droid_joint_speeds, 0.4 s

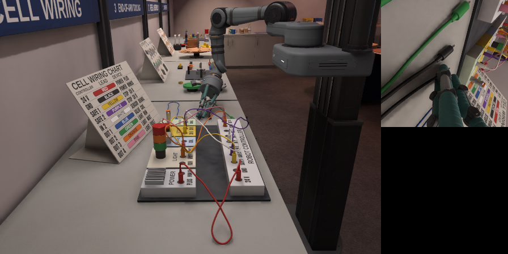R joints 69 -30 85 99 60 63 8, 448 -116 20, 32 76 -57, -69 60 41, 16. Torso joints 859. Base. Camera 458 1173 475, 3 -93 -37, -100 -2 -2

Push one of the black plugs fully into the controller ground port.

[0.00, -0.01, -0.05, 0.06, 0.02, 0.00, -0.01, 0.95, 0.000, 0.000, 0.000, 0.000]
